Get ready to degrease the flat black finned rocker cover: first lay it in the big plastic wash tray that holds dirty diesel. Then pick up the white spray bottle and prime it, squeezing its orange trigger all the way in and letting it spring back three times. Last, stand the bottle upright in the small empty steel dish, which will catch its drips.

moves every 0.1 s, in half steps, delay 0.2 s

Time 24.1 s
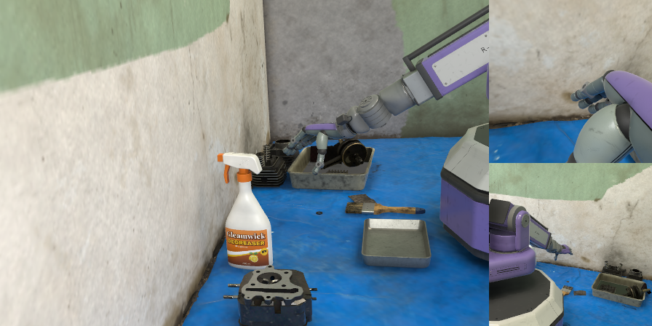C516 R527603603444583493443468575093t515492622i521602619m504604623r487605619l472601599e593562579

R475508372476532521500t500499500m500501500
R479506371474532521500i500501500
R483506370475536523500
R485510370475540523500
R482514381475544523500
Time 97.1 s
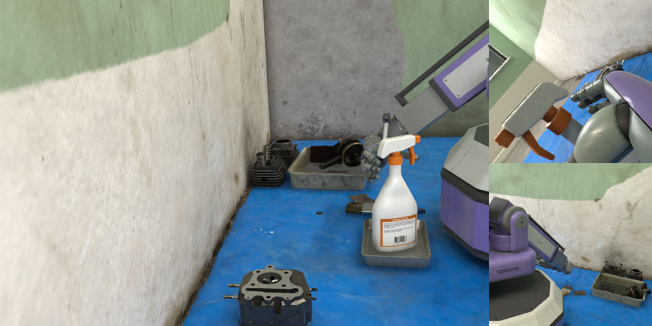C516 R578595567544497410410498456093t515492622i521602620m504603623r487604620l472601599e596587615

R468460560500512500500t500499500
R471456555498512499500
R478464541498510499500
R485478529500508500500
R492490517
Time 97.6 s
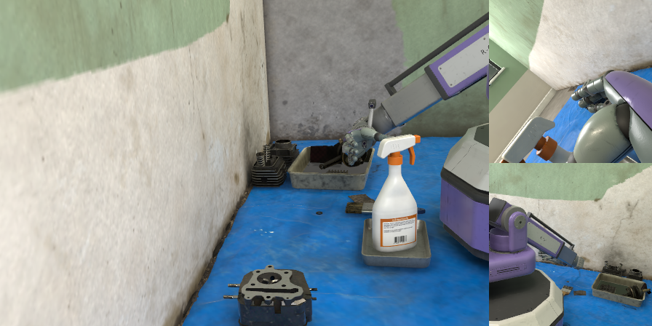C516 R570586583537497407407498463093t515490622i521603619m504605623r487605620l472601599e593579627

hold
hold
hold
R500502500
hold
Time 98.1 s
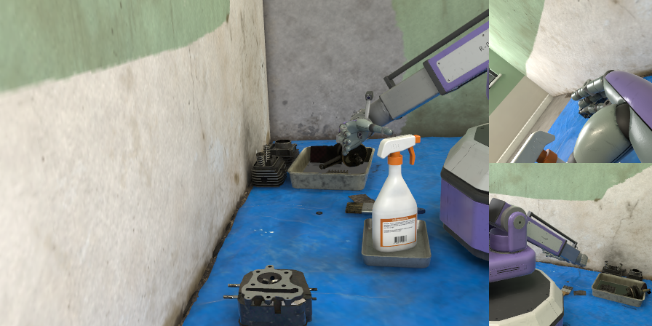C516 R568584586535498406406498465093t515490622i521603619m504605623r487605620l472601599e593578628

hold
hold
hold
hold
hold
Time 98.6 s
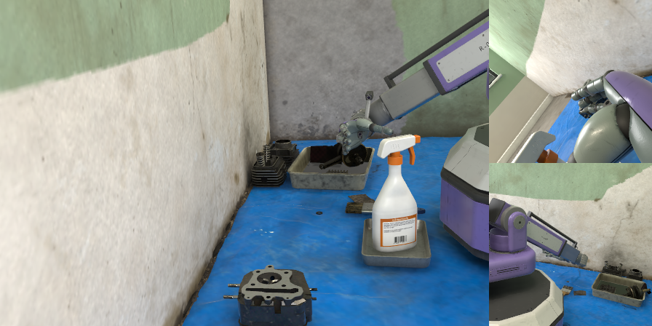C516 R569583586535497406406498465093t515490622i521603619m504605623r487605620l472601599e593577628

hold
hold
hold
hold
hold
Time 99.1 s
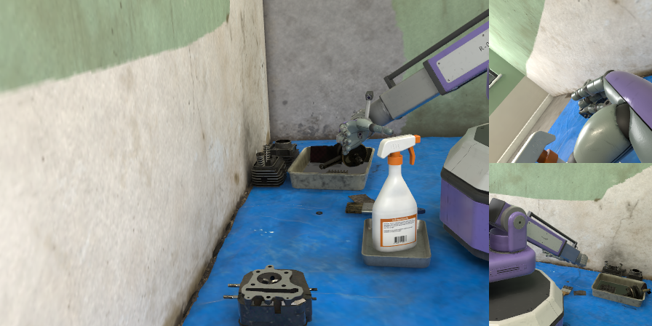C516 R569583586535497406406498465093t515490622i521603619m504605623r487605620l472601599e593577628

hold
hold
hold
hold
hold
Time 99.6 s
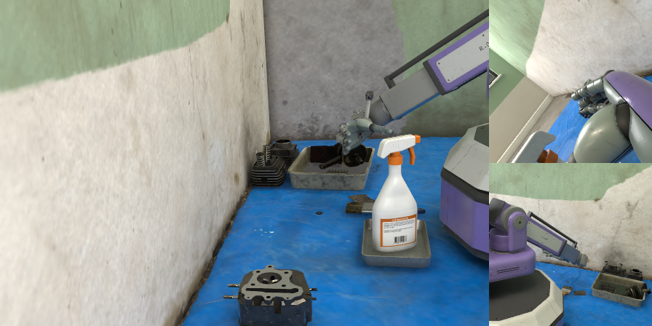C516 R569583586535497406406498465093t515490622i521603619m504605623r487605620l472601599e593577628

done
